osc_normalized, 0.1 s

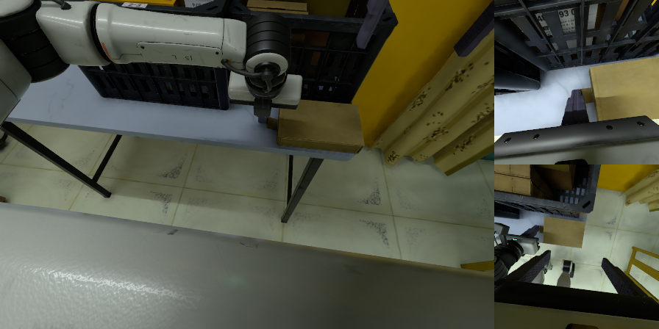R 474 -183 255, 0 0 -100, 0 -100 0, 128. L 515 23 21, 38 0 -93, 1 -100 0, 0. Camera 136 10 432, 50 7 -86, 14 -99 0

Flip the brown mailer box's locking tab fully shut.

[0.000, 0.000, 0.000, 0.000, 0.000, 0.000, -1.00, 0.000, -0.012, 0.019, 0.000, 0.000, 0.000, 0.99]
